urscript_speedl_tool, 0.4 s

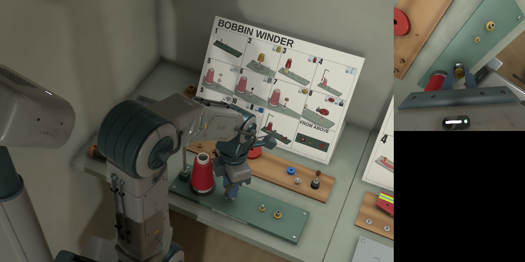R 88 980 758, 0 100 0, 34 0 -94, 24. Base. Camera 1046, 1 72 70, 100 -1 0

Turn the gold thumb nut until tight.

speedl(in_tool([0.004, -0.002, 0.000, 0.00, 0.00, -2.08]), a=5)
rq_move(165)
set_base([0.000, 0.000, 0.000])
